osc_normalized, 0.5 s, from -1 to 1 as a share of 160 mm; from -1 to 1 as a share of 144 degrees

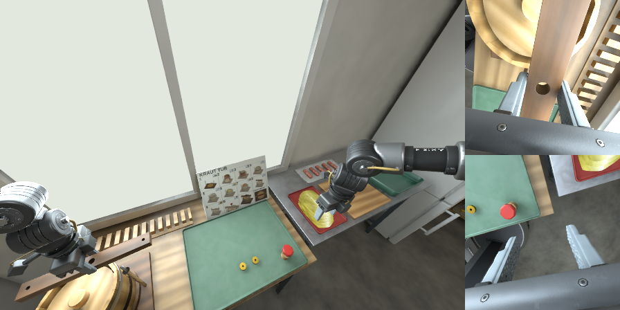R 499 -319 311, 1 -1 -100, 40 -92 1, 63. L 270 464 297, 1 0 -100, 86 52 0, 40. Base. Camera 136 9 864, 78 7 -62, 9 -100 0

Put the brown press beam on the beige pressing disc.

[0.000, 0.000, 0.000, 0.000, 0.000, 0.000, -0.14, -0.398, 0.316, -0.062, -0.001, -0.002, 0.005, 0.46, 0.000, 0.000, 0.000]
